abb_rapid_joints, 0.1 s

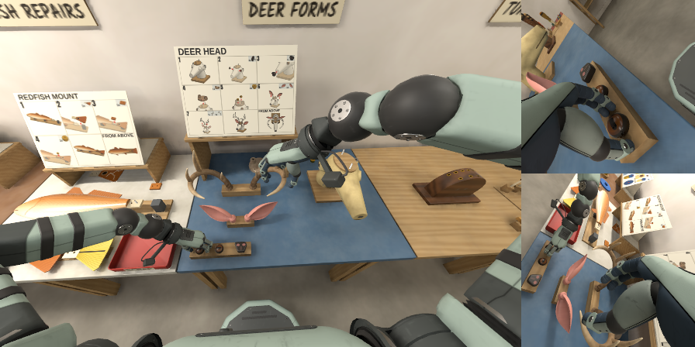R joints 146 42 69 121 43 -30 -56, 387 -61 373, 0 0 -100, 42 91 0, 44, tips 13 11 105, 20 68 106, 5 68 105, -9 34 55. L joints 107 61 38 117 25 -16 -129, 355 205 38, 0 0 -100, 0 100 0, 44, tips 13 -10 104, 20 -67 105, 5 -67 105, -8 -34 56. Torso joints 776. Base. Head -3 48. Camera 131 -4 687, 66 -4 -75, -5 -100 0
T_ROB_R: MoveAbsJ [146.1,42.4,69.1,121.4,43.5,-29.6,-55.6], vmax, fine, tool0;
T_ROB_R: g_MoveTo 44.3;
T_ROB_R: Set_thumb [12.8,11.0,104.5];
T_ROB_R: Set_index [19.6,67.8,105.5];
T_ROB_R: Set_middle [5.1,68.1,105.3];
T_ROB_R: Set_ring [-8.6,33.6,55.3];
T_ROB_L: MoveAbsJ [107.2,61.3,38.1,117.2,24.8,-15.8,-128.6], vmax, fine, tool0;
T_ROB_L: g_MoveTo 43.9;
T_ROB_L: Set_thumb [12.8,-10.4,104.5];
T_ROB_L: Set_index [19.6,-66.6,105.4];
T_ROB_L: Set_middle [5.3,-67.4,105.1];
T_ROB_L: Set_ring [-8.0,-33.7,55.5];
Set_torso [775.6];
Set_base [0.0,0.0,0.0];
Set_head [-3.1,48.2];

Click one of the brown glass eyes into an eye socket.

T_ROB_R: MoveAbsJ [146.0,42.3,69.1,121.2,43.5,-29.7,-55.7], vmax, fine, tool0;
T_ROB_R: g_MoveTo 44.0;
T_ROB_R: Set_thumb [12.8,11.4,104.5];
T_ROB_R: Set_index [19.6,67.7,105.5];
T_ROB_R: Set_middle [5.1,67.9,105.3];
T_ROB_R: Set_ring [-8.8,33.7,55.1];
T_ROB_L: MoveAbsJ [106.8,61.1,38.0,116.9,24.5,-15.8,-128.7], vmax, fine, tool0;
T_ROB_L: g_MoveTo 40.0;
T_ROB_L: Set_thumb [12.8,-13.8,104.5];
T_ROB_L: Set_index [19.5,-63.5,105.4];
T_ROB_L: Set_middle [5.3,-64.3,105.1];
